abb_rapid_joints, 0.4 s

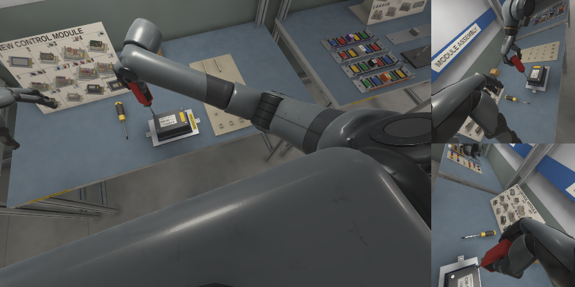R joints 42 12 -44 86 31 -70 13, 603 80 1129, -1 -1 -100, 72 69 -2, 36, tips 16 20 123, 26 71 125, 6 72 124, -15 70 121. L joints 9 109 -21 126 109 -33 -14, 488 328 1222, 1 0 -100, -77 64 0, 96, tips 17 16 120, 29 -109 121, 6 -110 123, -18 -110 119. Torso joints 906. Base. Head -20 66. Camera 104 -20 1637, 38 -14 -91, -35 -94 0
T_ROB_R: MoveAbsJ [42.3,12.1,-43.9,86.2,31.4,-69.5,12.9], vmax, fine, tool0;
T_ROB_R: g_MoveTo 35.6;
T_ROB_R: Set_thumb [15.6,19.8,123.3];
T_ROB_R: Set_index [25.8,71.5,124.7];
T_ROB_R: Set_middle [5.6,72.4,124.2];
T_ROB_R: Set_ring [-14.6,69.6,120.6];
T_ROB_L: MoveAbsJ [8.8,109.3,-20.7,125.7,108.5,-33.0,-14.2], vmax, fine, tool0;
T_ROB_L: g_MoveTo 96.0;
T_ROB_L: Set_thumb [17.5,15.8,120.3];
T_ROB_L: Set_index [29.4,-109.0,121.3];
T_ROB_L: Set_middle [5.6,-110.4,123.2];
T_ROB_L: Set_ring [-18.3,-109.7,119.3];
Set_torso [905.8];
Set_base [0.0,0.0,0.0];
Set_head [-20.2,66.2];

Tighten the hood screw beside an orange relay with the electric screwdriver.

T_ROB_R: MoveAbsJ [42.1,12.0,-44.1,85.5,31.3,-69.1,13.0], vmax, fine, tool0;
T_ROB_R: g_MoveTo 20.6;
T_ROB_R: Set_thumb [21.6,56.4,111.2];
T_ROB_R: Set_index [24.7,52.1,119.6];
T_ROB_R: Set_middle [5.6,59.4,120.2];
T_ROB_R: Set_ring [-14.6,64.8,119.6];
T_ROB_L: MoveAbsJ [9.0,108.5,-20.7,125.4,107.9,-33.6,-13.9], vmax, fine, tool0;
T_ROB_L: Set_thumb [17.5,15.4,120.3];
T_ROB_L: Set_index [29.0,-109.1,121.3];
T_ROB_L: Set_middle [5.6,-110.6,123.2];
T_ROB_L: Set_ring [-18.5,-109.7,119.2];
